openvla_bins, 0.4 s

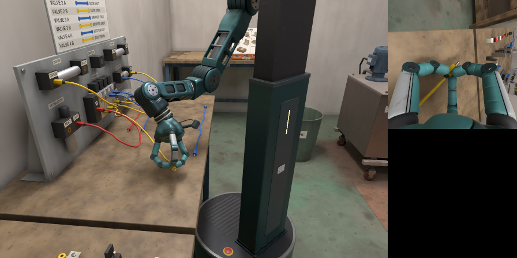R -62 116 801, 14 93 -35, -71 -15 -69, 10, tips 0 -15 136, 8 4 133, -13 8 136. Base. Camera 1290, -2 -91 -42

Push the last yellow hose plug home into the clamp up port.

85 92 133 113 179 140 0 128 128 128 128 128 128 128 128 128 128 128 128
